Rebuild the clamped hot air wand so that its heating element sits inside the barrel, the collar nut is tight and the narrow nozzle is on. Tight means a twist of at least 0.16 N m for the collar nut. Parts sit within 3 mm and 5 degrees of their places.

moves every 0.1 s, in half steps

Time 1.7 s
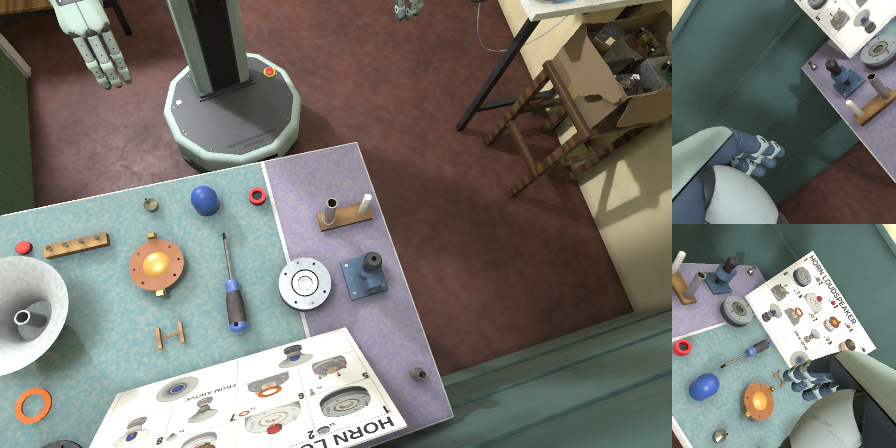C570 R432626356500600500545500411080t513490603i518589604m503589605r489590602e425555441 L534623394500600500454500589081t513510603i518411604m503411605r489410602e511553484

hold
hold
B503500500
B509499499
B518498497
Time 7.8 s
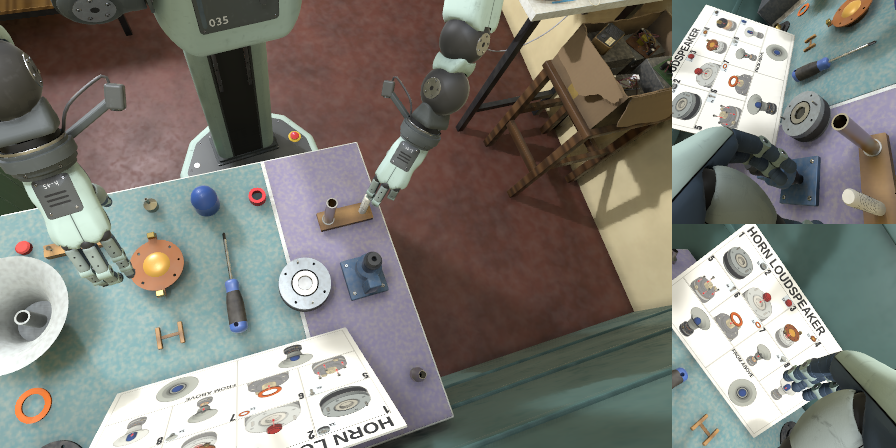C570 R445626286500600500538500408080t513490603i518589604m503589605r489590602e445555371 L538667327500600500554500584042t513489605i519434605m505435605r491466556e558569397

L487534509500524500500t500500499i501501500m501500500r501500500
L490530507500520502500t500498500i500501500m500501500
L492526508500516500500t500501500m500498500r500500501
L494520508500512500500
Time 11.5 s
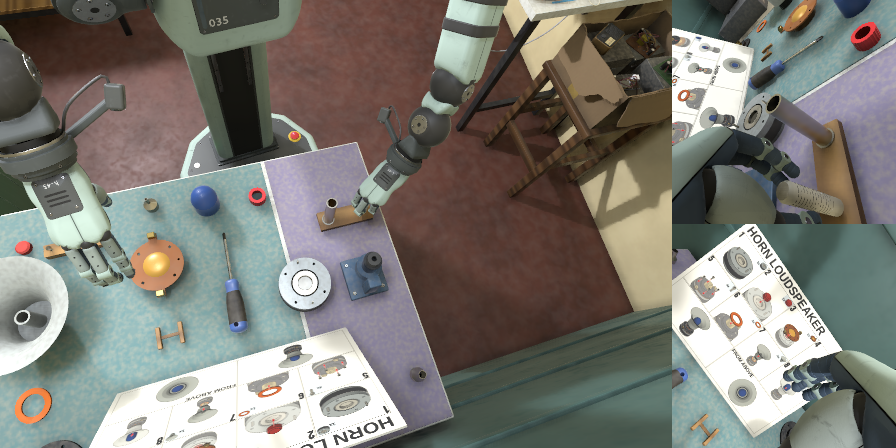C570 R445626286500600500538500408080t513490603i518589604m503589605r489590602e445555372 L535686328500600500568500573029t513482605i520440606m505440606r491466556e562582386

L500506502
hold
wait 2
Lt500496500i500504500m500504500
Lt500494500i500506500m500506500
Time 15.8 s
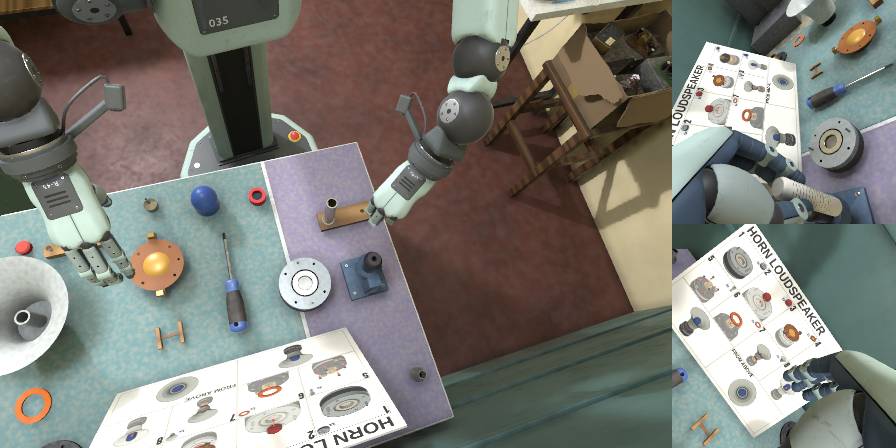C570 R445626286500600500538500408080t513490603i518589604m503589605r489590602e445555371 L534653308500600500568500574008t513471605i520450606m506451605r491464547e554571389

L499498456
L500498462
L500498468
L498498472
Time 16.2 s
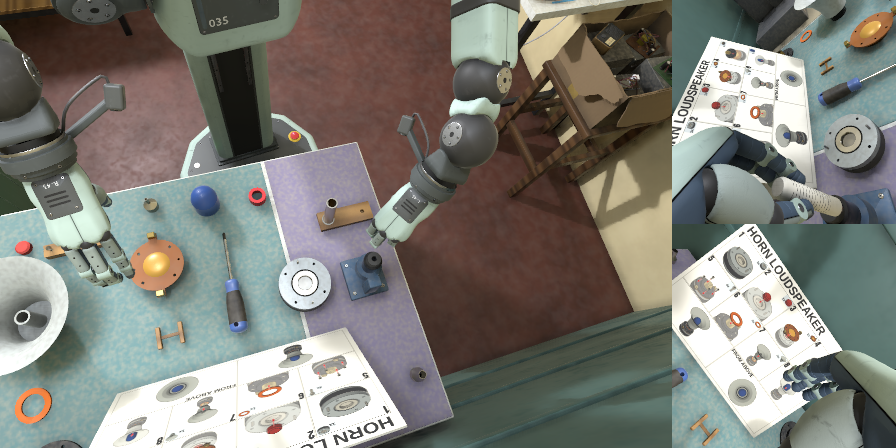C570 R445626286500600500538500408080t513490603i518589604m503589605r489590602e445555372 L534652300500600500568500574008t513471605i520450606m506451605r491464547e552575383

L497500476
L499500480
L501498486
L500498492
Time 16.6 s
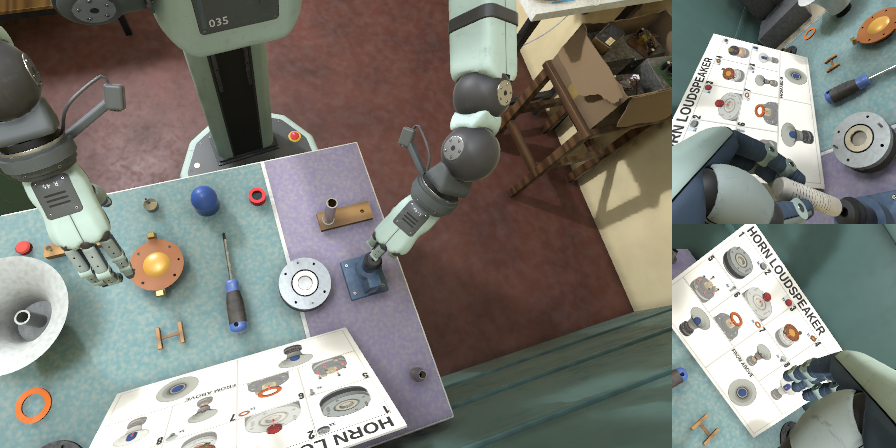C570 R445626286500600500538500408080t513490603i518589604m503589605r489590602e445555372 L535653295500600500568500573008t513471605i520450606m506451605r491464547e551578379

hold
L500498500
hold
Lt503485495i498509497
hold
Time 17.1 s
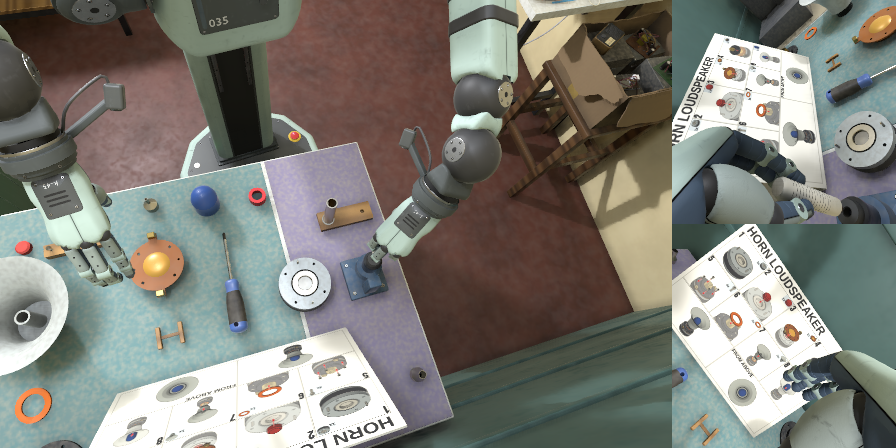C570 R445626286500600500538500408080t513490603i518589604m503589605r489590602e445555372 L535653295500600500568500573008t513471605i520450606m506452605r491464547e551579379

hold
L500502502500500502500
L502506502498500502500
L502510502498500502500
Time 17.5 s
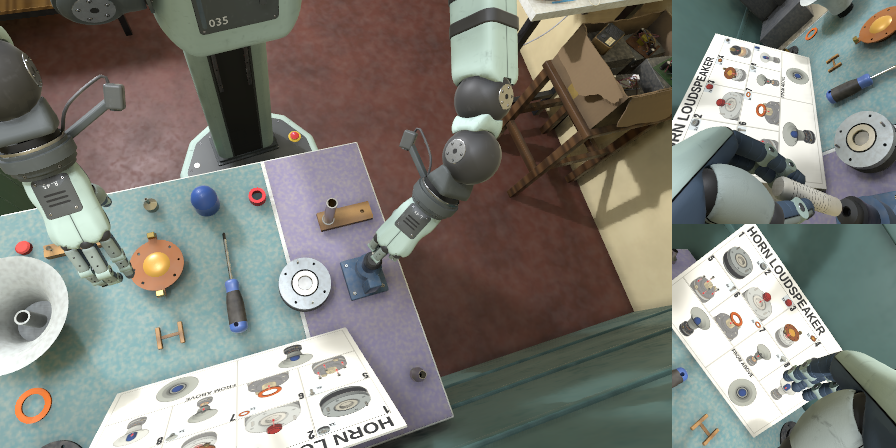C570 R445626286500600500538500408080t513490603i518589604m503589605r489590602e445555372 L535654295499600499568502573008t513471605i520450606m506452605r491464547e552579379

L502512502498500502500
L502512502498500502500
L502508502
L500506502
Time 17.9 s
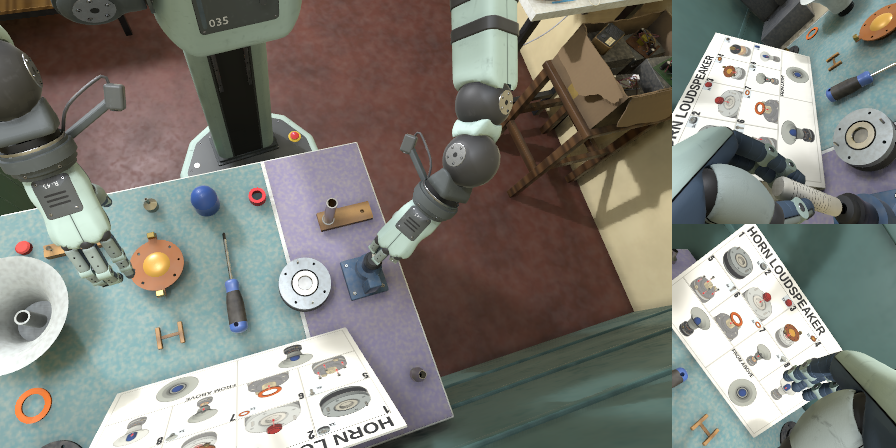C570 R445626286500600500538500408080t513490603i518589604m503589605r489590602e445555372 L536656295498600498568503573008t513471605i520450606m506452605r491464547e553581378

hold
hold
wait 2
L498498500
L496500500
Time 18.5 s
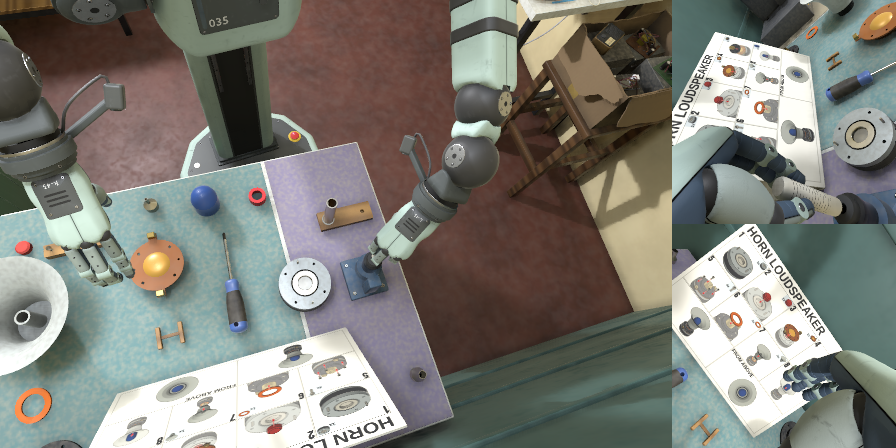C570 R445626286500600500538500408080t513490603i518589604m503589605r489590602e445555372 L535656294498600498568503573008t513471605i520450606m506452605r491464547e553581378

L496502500
L498504502
L498504502
L498506502
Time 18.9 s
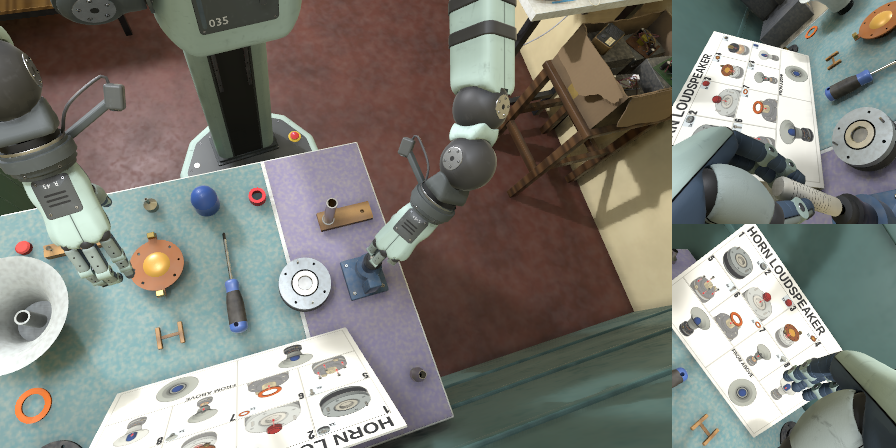C570 R445626286500600500538500408080t513490603i518589604m503589605r489590602e445555372 L535657294498600498568503573008t513471605i520450606m506452605r491464547e553581378

L498506502
L498506502
L498504502
L498504502
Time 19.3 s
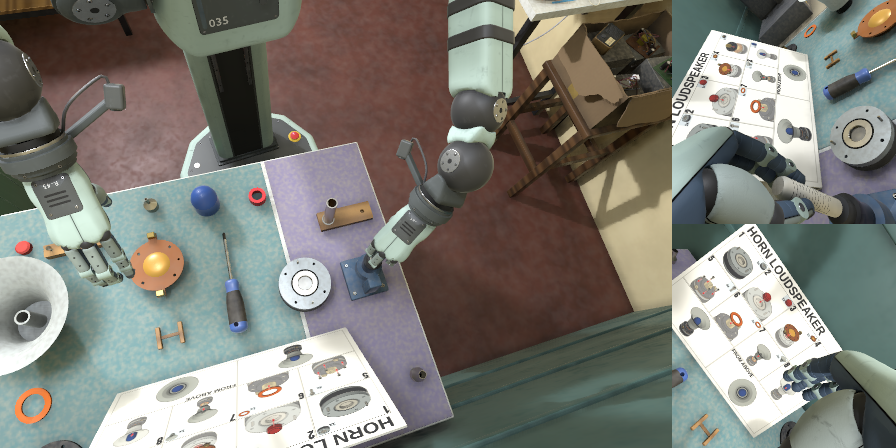C570 R445626286500600500538500408080t513490603i518589604m503589605r489590602e445555372 L535659294498600498568503573008t513471605i520450606m506452605r491464547e553582377

L500504502
L500506502
L500506500
L500504500
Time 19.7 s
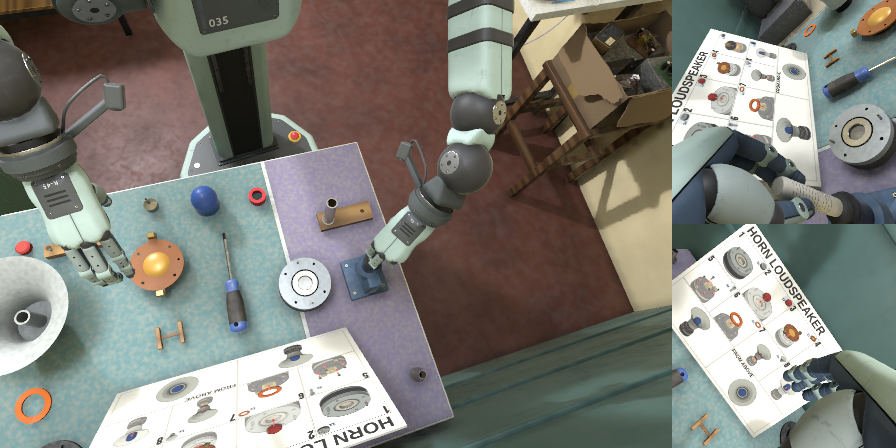C570 R445626287500600500538500408080t513490603i518589604m503589605r489590602e445555372 L535660294498600498568503573008t513472605i520450606m506452605r491464547e553583377

L498498502
hold
hold
hold
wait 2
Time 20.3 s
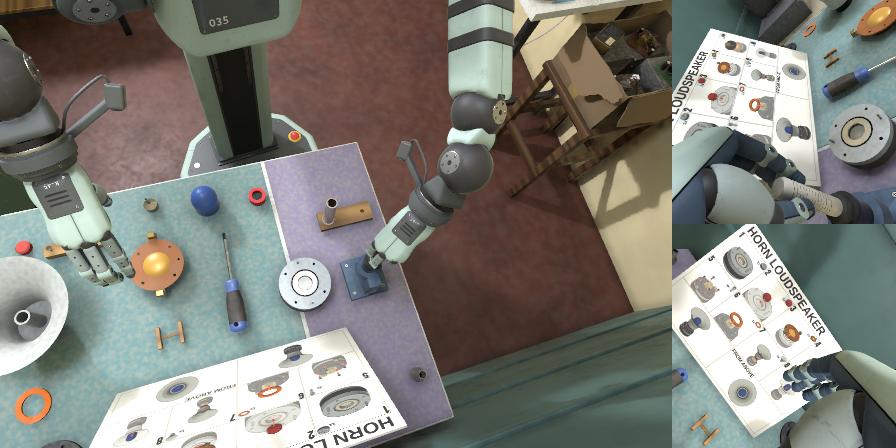C570 R445626287500600500538500408080t513490603i518589604m503589605r489590602e446555372 L535660294498600498568503573009t513472605i520451606m505452605r491464547e553583377

Lt501486495i499508497m499505497
Lt500494498i500504499m500502499
Lt500501500i500499500m500499500
hold
Lm500499500
Lt501500500i500499500m500499500
Lt500501500i500498500m500497500
Lt500505500i500494500m500492500r500501501
Lt500508499i500492500m500490500r500501504
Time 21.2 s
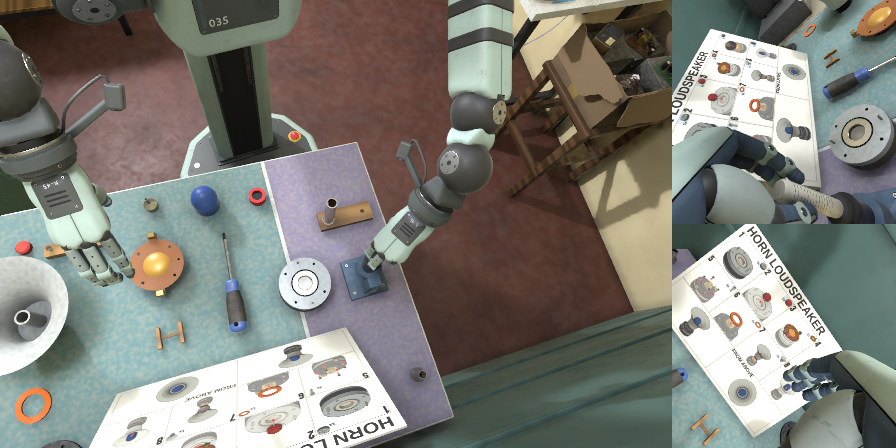C570 R445626286500600500538500408080t513490603i518589604m503589605r489590602e445555372 L535660294498600498568503573016t513476605i520447606m506448605r491464547e553583377

Lt500511499i500490500m500489500
Lt500506499r500500505
Lr500501505
hold
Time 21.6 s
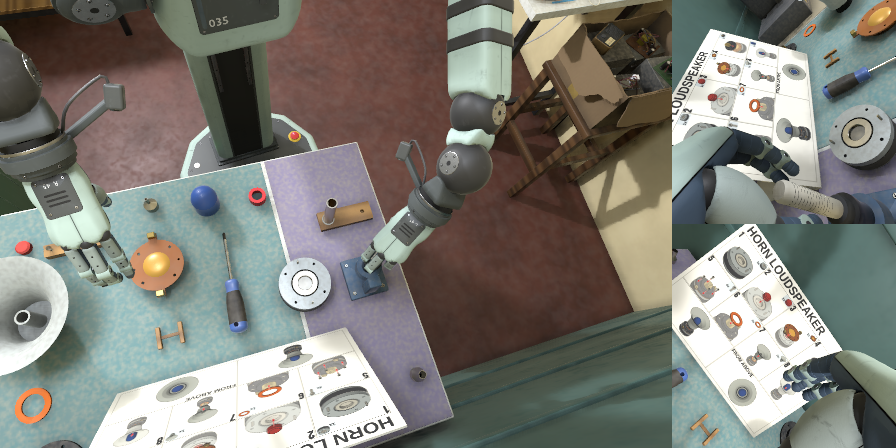C570 R445626286500600500538500408080t513490603i518589604m503589605r489590602e445555372 L535660294498600498568503573034t513484604i520438606m506438605r491465553e553583377

hold
Lr500500501
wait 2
L500496502
L500492502
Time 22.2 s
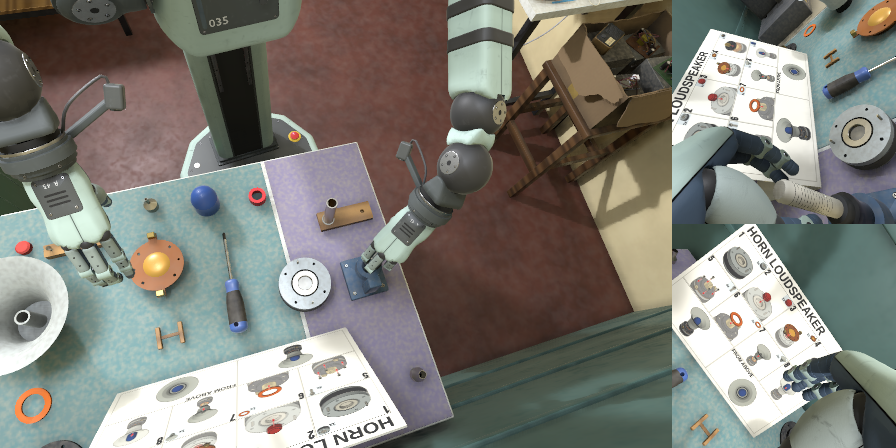C570 R445626286500600500538500408080t513490603i518589604m503589605r489590602e445555372 L535660294498600498568503573035t513484604i520437606m506437605r491466555e553583377

L500484502
L500478504t500501501i500499500m500499500
L500470504
L500464504
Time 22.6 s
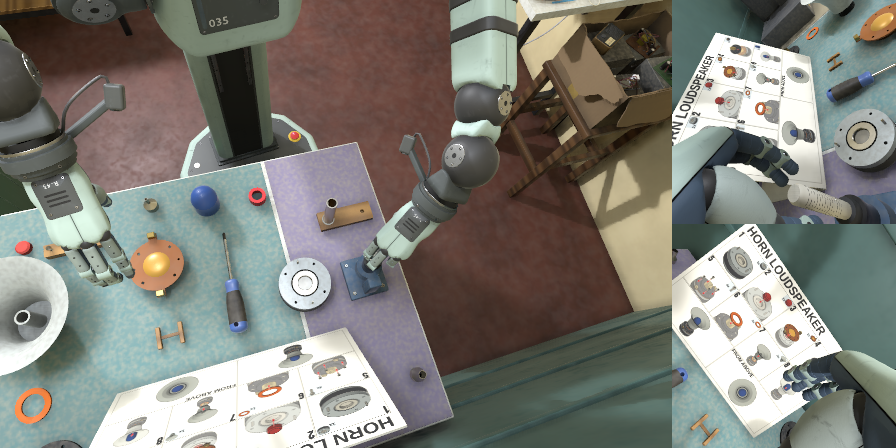C570 R445626286500600500538500408080t513490603i518589604m503589605r489590602e445555372 L535655294498600498568503573036t513485605i520437606m506437605r491466555e553581378

L498460506
L493460512m500499500
L485470525
L478480537i500499500
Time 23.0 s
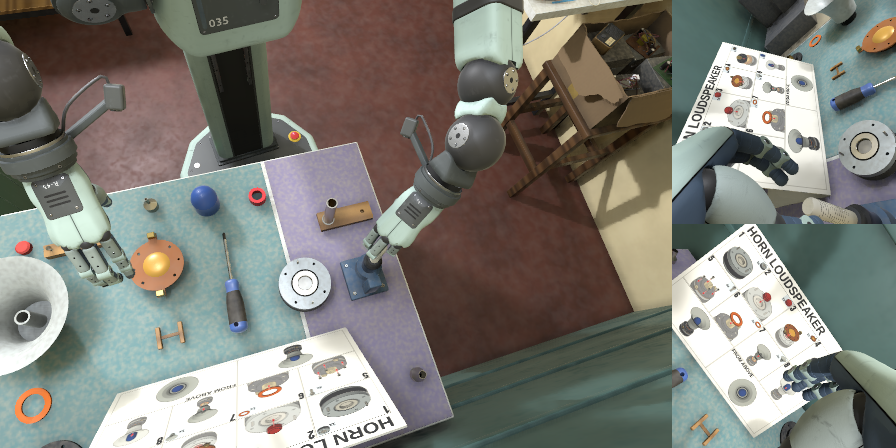C570 R445626286500600500538500408080t513490603i518589604m503589605r489590602e445555372 L533648297498600498568503573037t513485605i520437606m506436605r491466555e552576382

L473490547502500498500t500501500
L469496550
L467502550
L469508548502500498500
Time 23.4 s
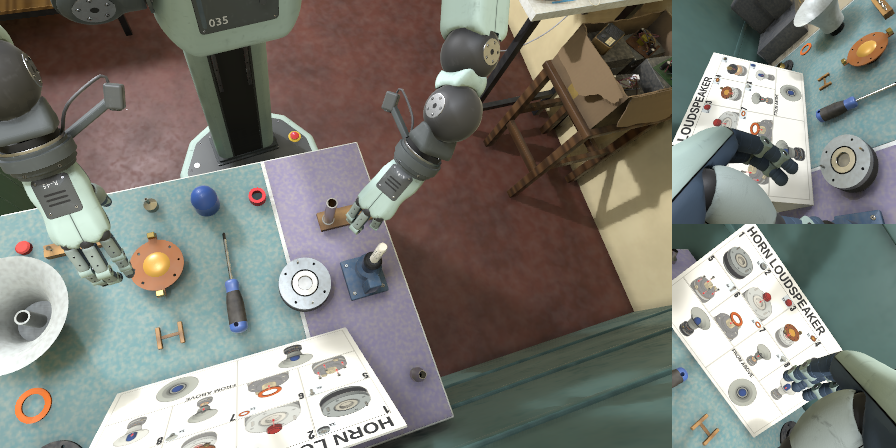C570 R445626287500600500538500408080t513490603i518589604m503589605r489590602e445555372 L527648307499600499568502574038t513486605i520436606m506436605r491466555e550570388

L473518547i500499500m500499500
L475526547
L475536543
L478544539
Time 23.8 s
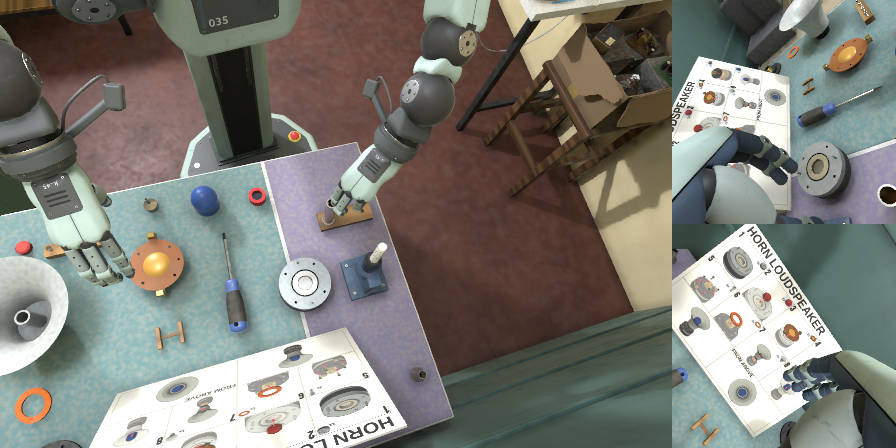C570 R445626287500600500538500408080t513490603i518589604m503589605r489590602e445555371 L522654316499600499568501574039t513486605i520435606m506435605r491466555e549567391

L478548537
L476546535
L478544529
L483544521
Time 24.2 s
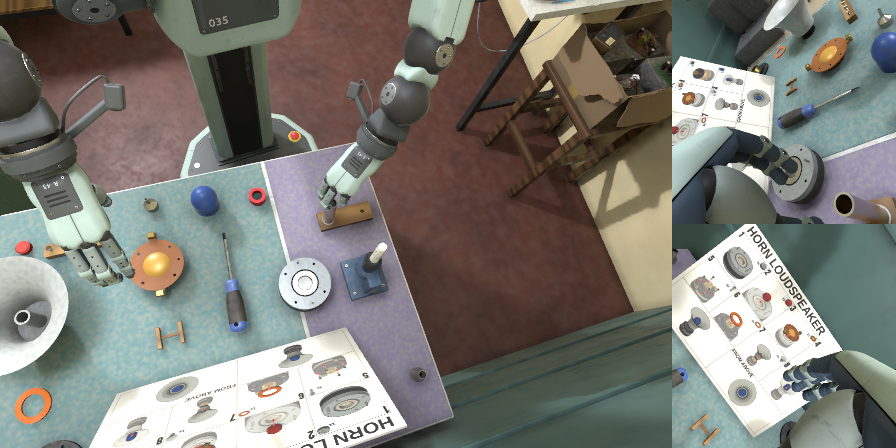C570 R445626286500600500538500408080t513490603i518589604m503589605r489590602e445555371 L517664322499600499568501574039t513486605i520435606m506435605r491466555e549568390

L489542511
L494536504
L498528500
L498522500
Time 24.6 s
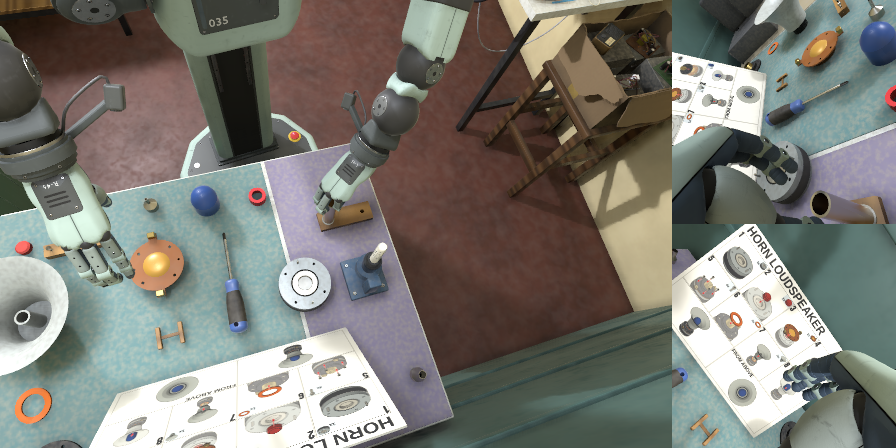C570 R445626286500600500538500408080t513490603i518589604m503589605r489590602e445555371 L516671323499600500568501574039t513486605i520435606m506435605r491466555e550571385

L498514502
L498508504
hold
L500500502
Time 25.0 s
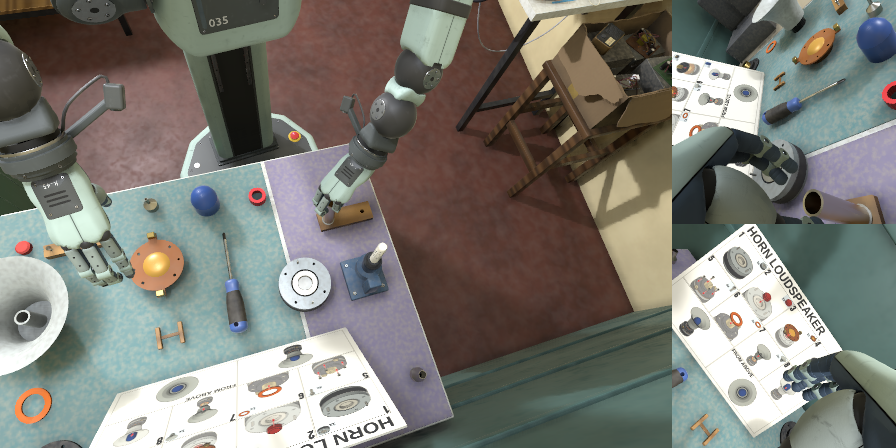C570 R445626286500600500538500408080t513490603i518589604m503589605r489590602e445555372 L516673323499600500568501573039t513486605i520435606m506435605r491466555e550573384

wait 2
L500500502i500501500m500501500
L500504502
L500508504
L500512504t500499500
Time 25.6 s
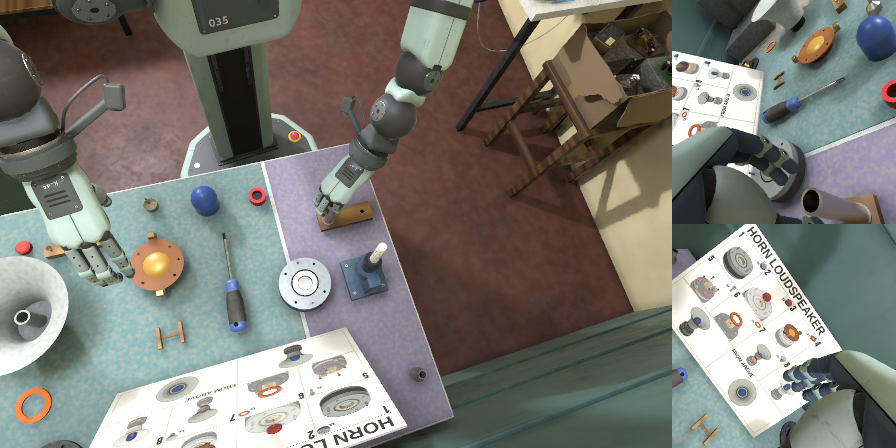C570 R445626286500600500538500408080t513490603i518589604m503589605r489590602e445555372 L516674323499600500568501574038t513486605i520436606m506435605r491466555e550573384

L500512502
L500512502
L502510502
L502510502
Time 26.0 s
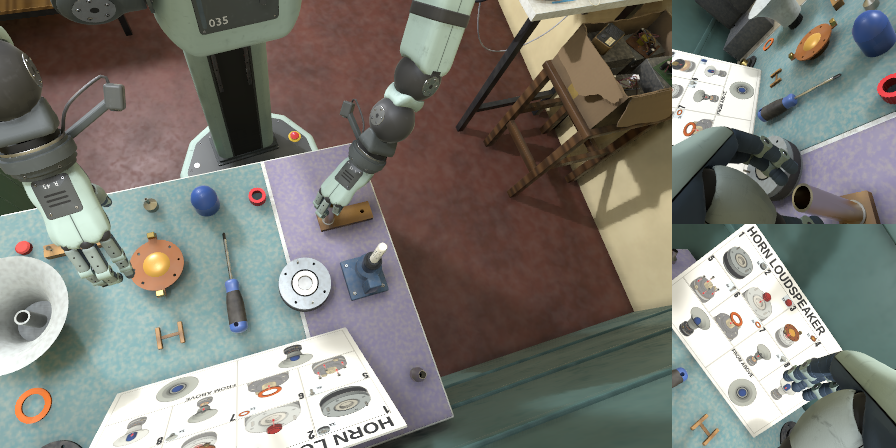C570 R445626286500600500538500408080t513490603i518589604m503589605r489590602e445555372 L517677323499600500568501573038t513485605i520436606m506436605r491466555e551575382

L502510502t500499500i500501500m500501500
L500512502
L500512502
L500512502
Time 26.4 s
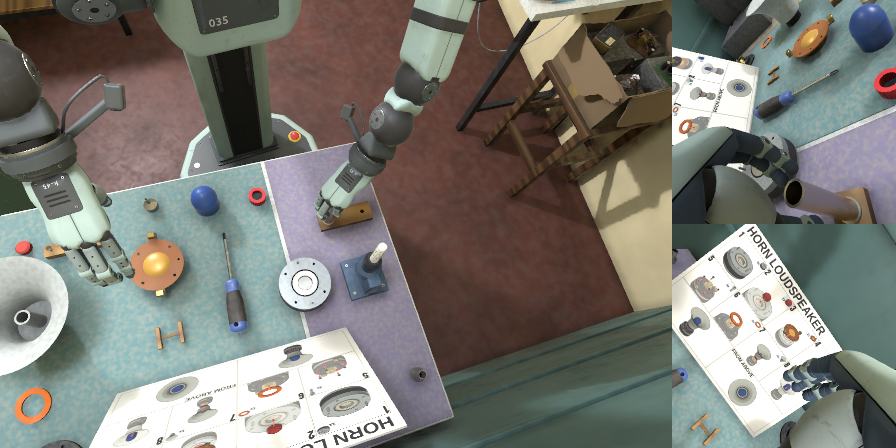C570 R445626286500600500538500408080t513490603i518589604m503589605r489590602e445555372 L517679323499600500568501574036t513485605i520436606m506436605r491466555e551576381

L500510502
L498510500
L498510500t500499500i500501500m500501500
L500512502
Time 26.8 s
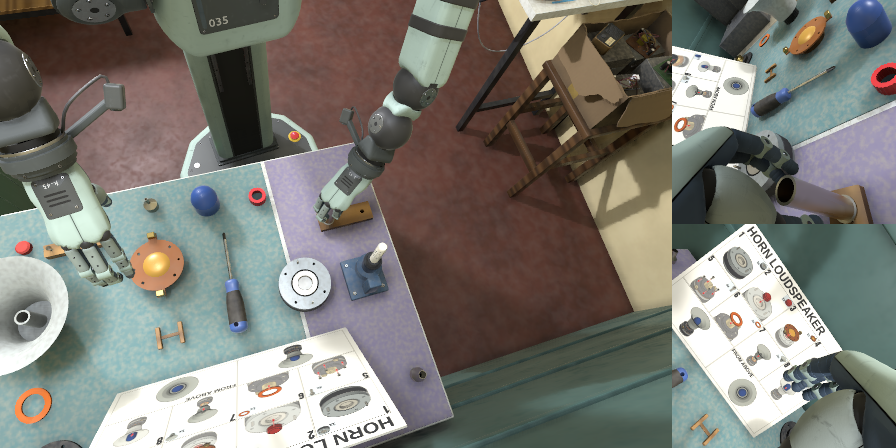C570 R445626286500600500538500408080t513490603i518589604m503589605r489590602e445555372 L517682323499600500568501573036t513485605i520437606m506437605r491466555e551578379

L500510504
L500508504
hold
hold
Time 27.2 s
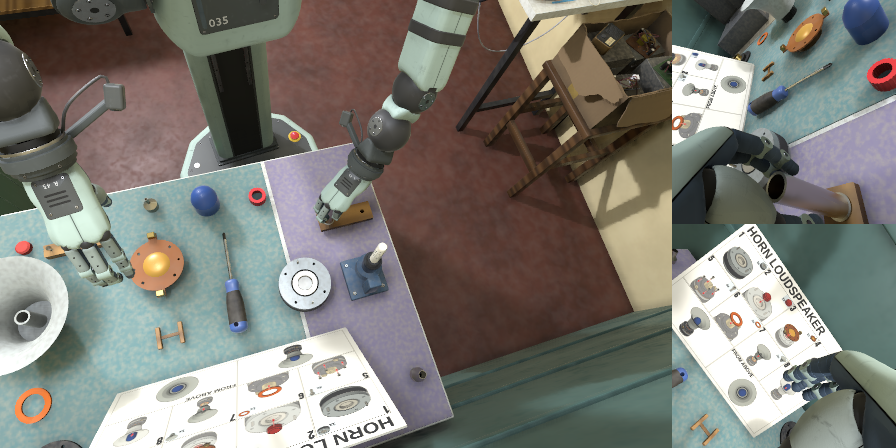C570 R445626286500600500538500408080t513490603i518589604m503589605r489590602e445555372 L517684323499600500568501574034t513484605i520437606m506437605r491466555e552579378

hold
Lt499495500i500505500m500504500
Lt499494500i500507500m500505500
Lt500494500m500505500
Lt500494500i500507500m500505500
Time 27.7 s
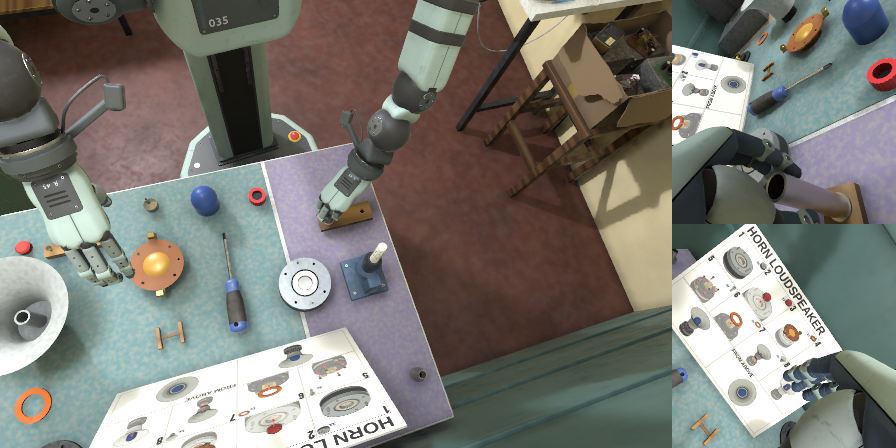C570 R445626286500600500538500408080t513490603i518589604m503589605r489590602e445555372 L517684323499600500568501574024t512479605i520443606m506442605r491466555e552579378

Lt500494500i500507500m500505500
Li500507500m500505500
Lt500498499i499503499m500505500
Lt500499499m500506500
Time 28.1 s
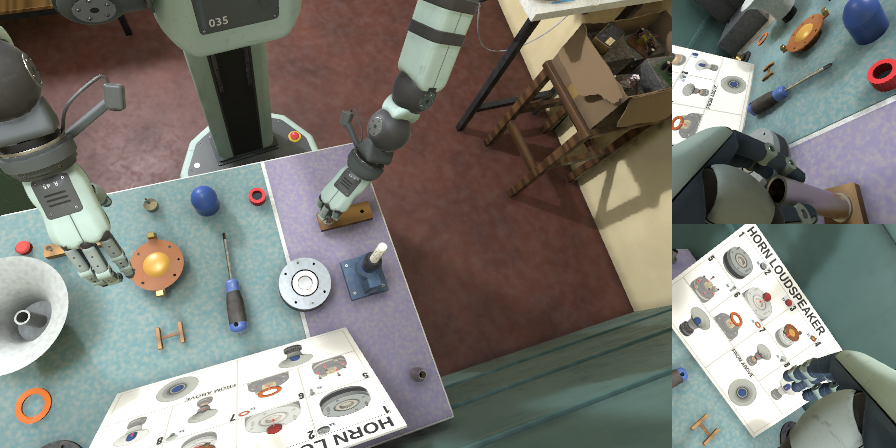C570 R445626286500600500538500408080t513490603i518589604m503589605r489590602e445555372 L517684323499600500568501574017t512476605i521448606m506447606r491466555e552579379

Lt501491498i499506498m500502499
Lt501485496i499508498m499503498r500500498
hold
Lm499504498r500500498
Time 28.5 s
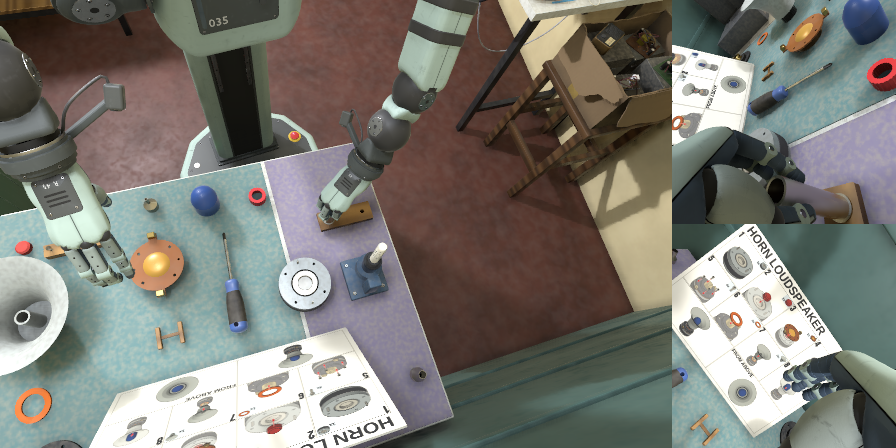C570 R445626286500600500538500408080t513490603i518589604m503589605r489590602e445555372 L517684323499600500568501574015t512475605i521449606m505447605r491466554e552579378

Lt502488497m500505498r500500498
L500498502i498508498r500500498
L500496502
L500492502r500500498
L500488502
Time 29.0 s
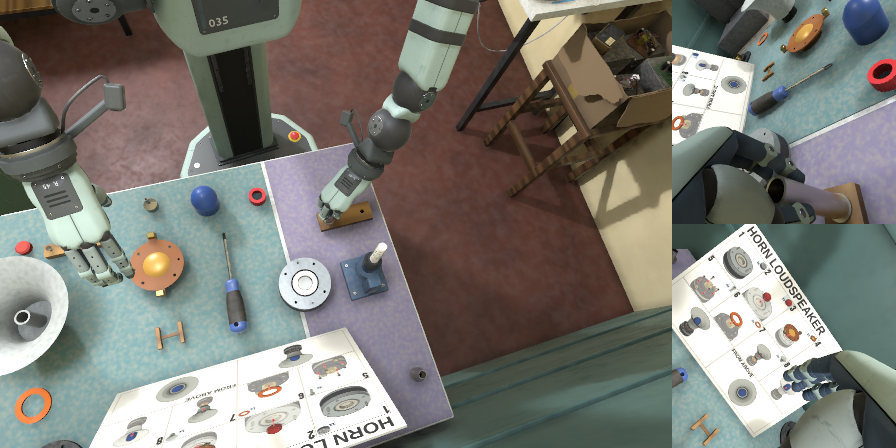C570 R445626286500600500538500408080t513490603i518589604m503589605r489590602e445555372 L517683323499600500568501574015t512475605i520448606m505447605r491466551e552579379

L500484502
L500480502r500499498
L500474502e503488512
L498470502
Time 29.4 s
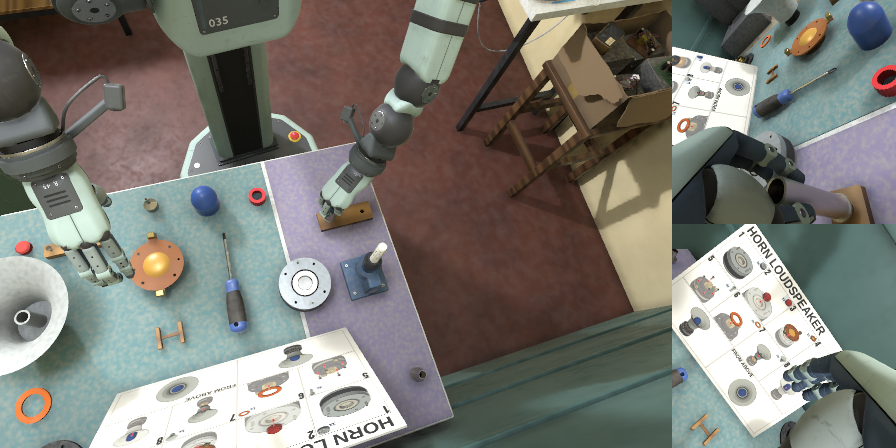C570 R445626286500600500538500408080t513490603i518589604m503589605r489590602e445555372 L517679323499600500568501574015t512475605i520448606m505447605r491465549e552577381

L498466502r500499498
L496462502
L496458502
L498454502
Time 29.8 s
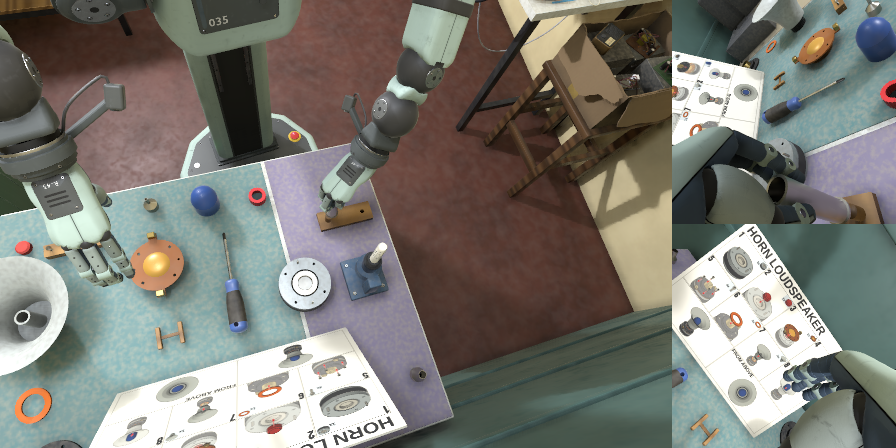C570 R445626286500600500538500408080t513490603i518589604m503589605r489590602e446555371 L517672323499600500568501574015t512475605i520449606m505447605r491464547e551572385

L500450500
L500446500
L500444500
L500442502
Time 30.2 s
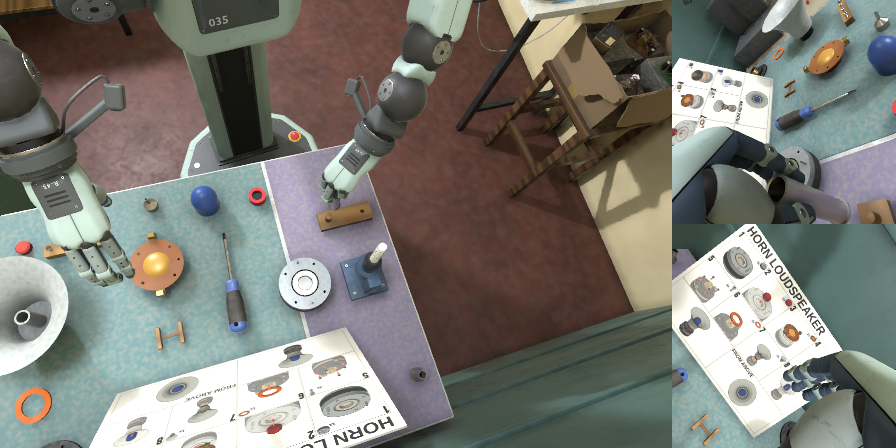C570 R445626286500600500538500408080t513490603i518589604m503589605r489590602e446555371 L517661323499600500568501574015t512475605i520449606m505447605r491464547e549566391

L502444500
L504446494
L507450486
L511454479
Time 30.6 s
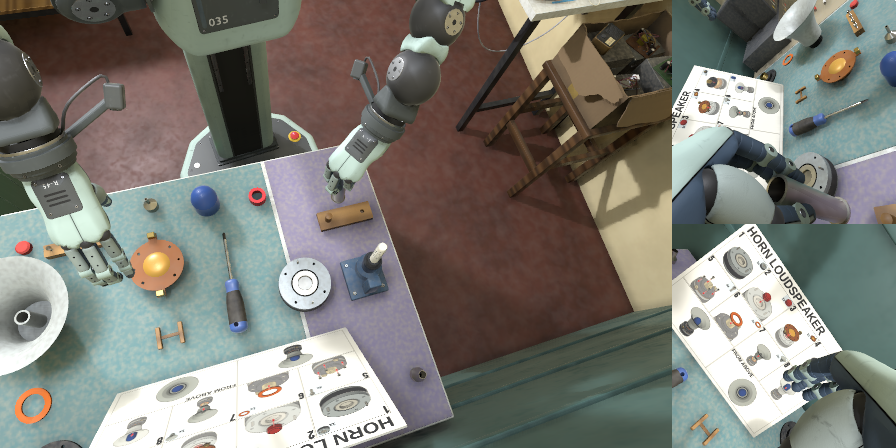C570 R445626287500600500538500408080t513490603i518589604m503589605r489590602e446555371 L518650322499600499568501574015t512475605i520449606m505447605r491464547e548563396

L516456473
L518458471
L520460471
L520460471
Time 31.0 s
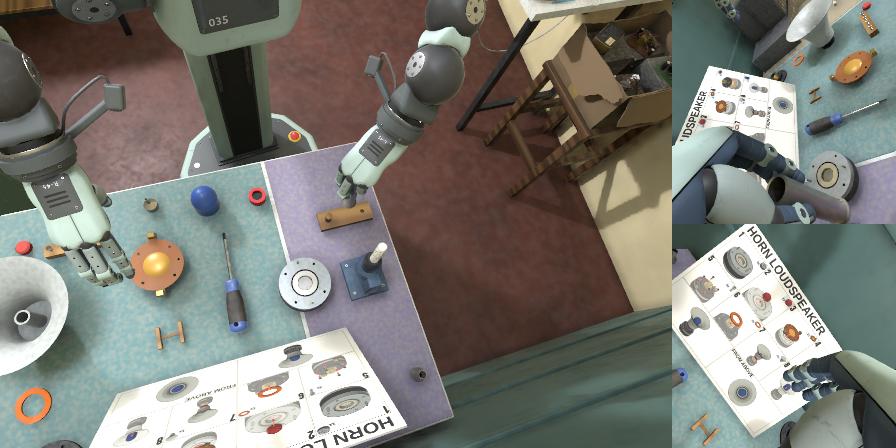C570 R445626286500600500538500408080t513490603i518589604m503589605r489590602e446555371 L522642315499600500568501574015t512475605i520449606m505447605r491464547e548563396

L520464469
L520470467
L520478463
L522484461
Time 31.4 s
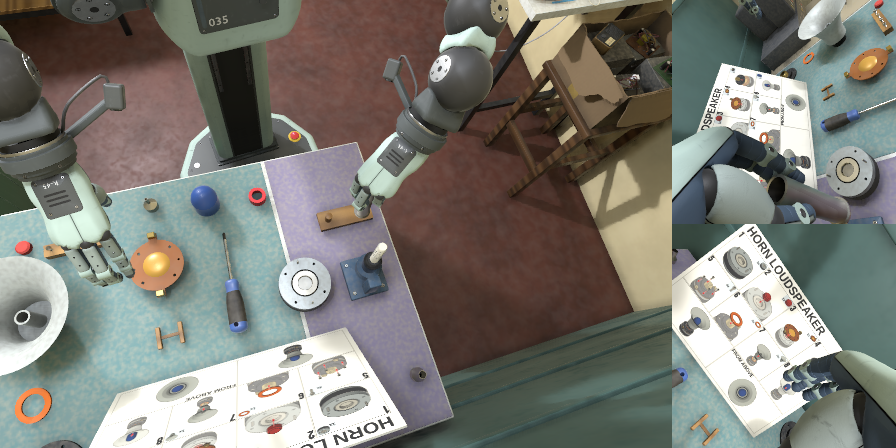C570 R445626286500600500538500408080t513490603i518589604m503589605r489590602e446555371 L526635308499600500568501573015t512475605i520449606m505447605r491464547e548565393

L522490461
L520494465
L518496471
L516496473
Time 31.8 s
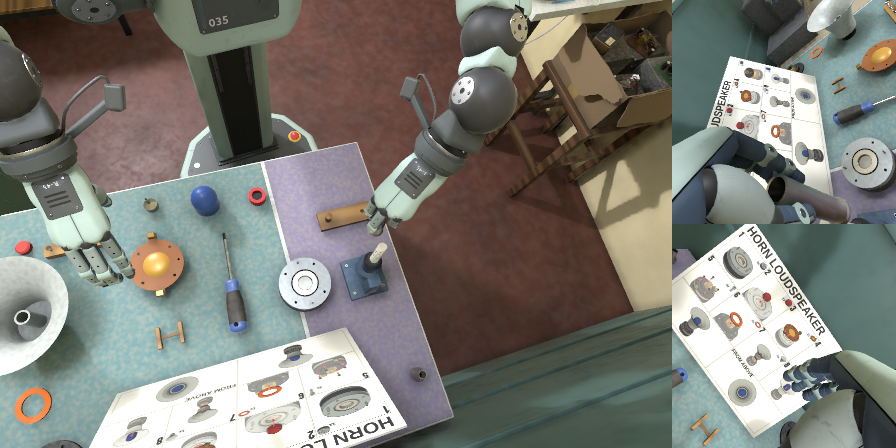C570 R445626286500600500538500408080t513490603i518589604m503589605r489590602e446555371 L531634300499600500568501573015t512475605i520449606m505447605r491464547e548569387

L513498477
L513498483
L511498487
L507498488
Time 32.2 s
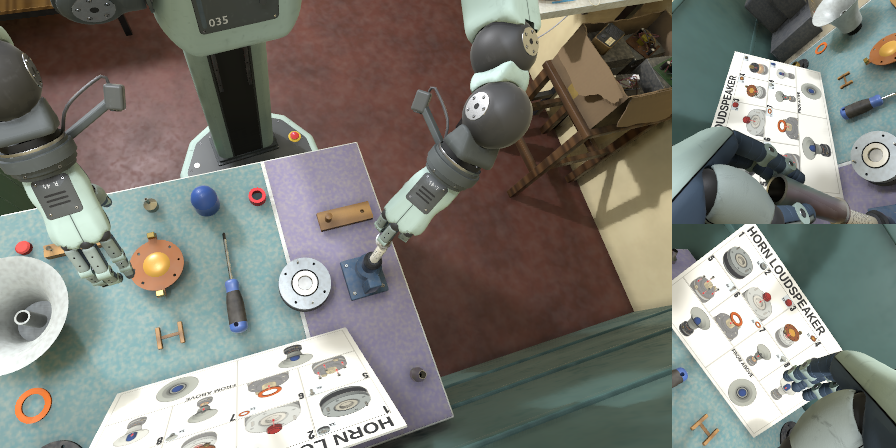C570 R445626286500600500538500408080t513490603i518589604m503589605r489590602e446555372 L534634296499600500568501573015t512475605i520449606m505447605r491464547e549572384

L502500492
L502498496
L500498498
hold
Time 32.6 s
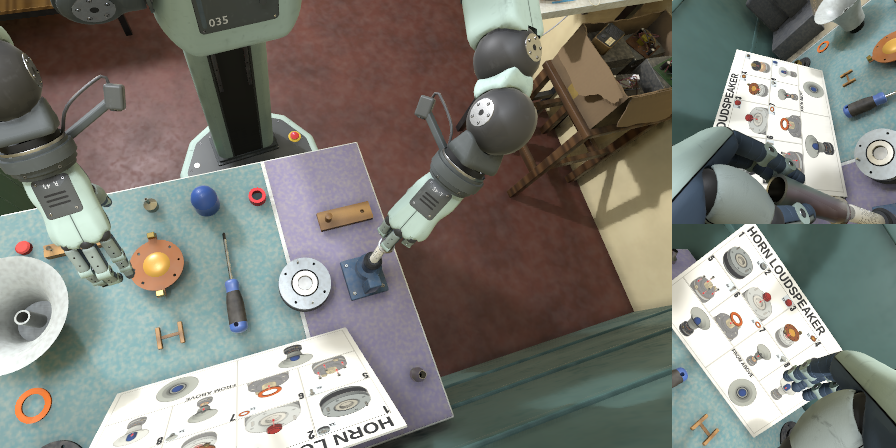C570 R445626286500600500538500408080t513490603i518589604m503589605r489590602e446555372 L535634294499600500568501573015t512475605i520449606m505447605r491464547e549573382

hold
hold
L500500504
L500504504502500500500
L500506504
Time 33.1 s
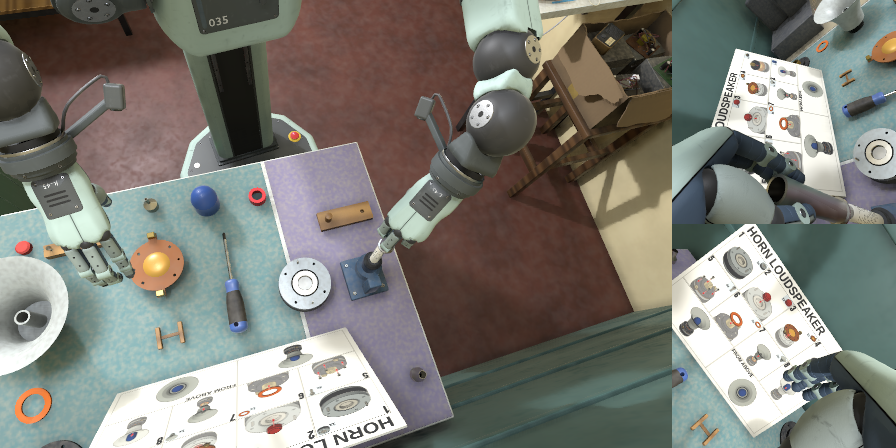C570 R445626286500600500538500408080t513490603i518589604m503589605r489590602e446555372 L535635294499600500568500573015t512475605i520449606m505447605r491464547e549573382

L500510504502500502500
L500512504502500502500
L500510504502500502500
L500504504502500502500
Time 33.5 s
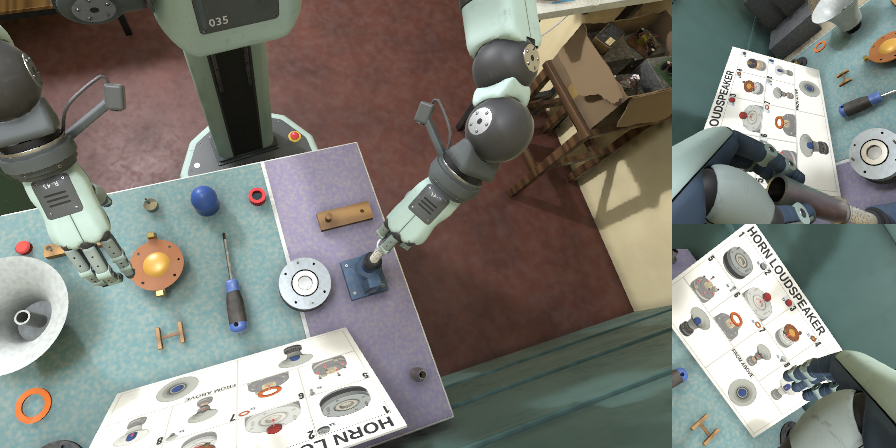C570 R445626286500600500538500408080t513490603i518589604m503589605r489590602e446555371 L535637295498600502568500573015t512475605i520449606m505447605r491464547e550574381

hold
hold
L498500502
hold
L496500502
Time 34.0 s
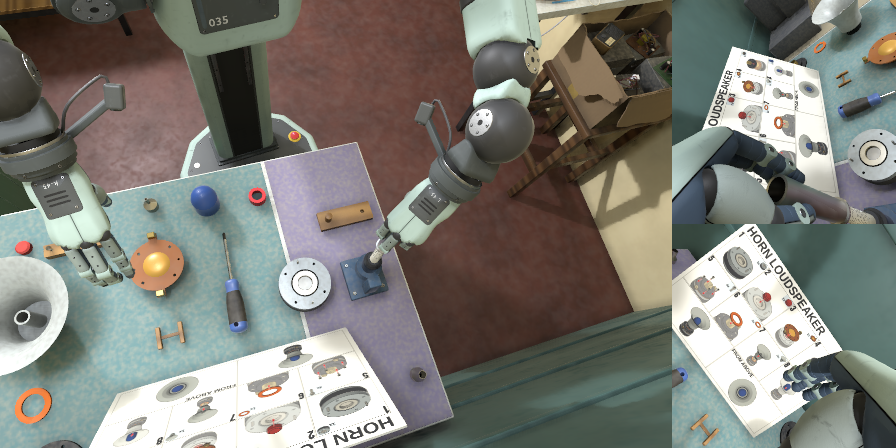C570 R445626286500600500538500408080t513490603i518589604m503589605r489590602e446555372 L535637295497600502568500573015t512475605i520449606m505447605r491464547e550575381

L498502502
L498506502
L500508502
L500510502
